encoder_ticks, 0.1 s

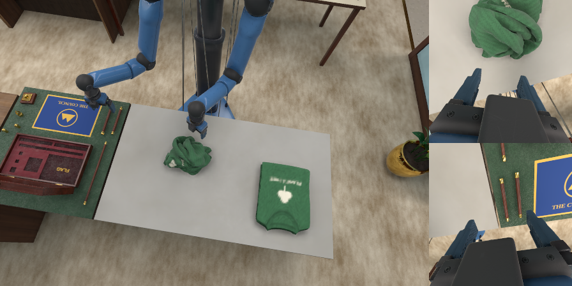R joints 40 12 101 0 -113 -40, 403 -484 227, 0 0 -100, 0 -100 0, 94. L joints -27 13 100 0 -113 -6, 460 22 229, 0 0 -100, -55 -84 0, 70. Torso joints 803. Base. Camera 997 134 1396, -39 -1 -92, -13 99 4
2500,2187,3195,2048,762,1596,94,1742,2199,3183,2049,763,1978,70,803,0,0,2048

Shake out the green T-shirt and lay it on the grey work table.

2500,2187,3195,2048,762,1596,94,1764,2185,3182,2049,777,1866,70,803,0,0,2048
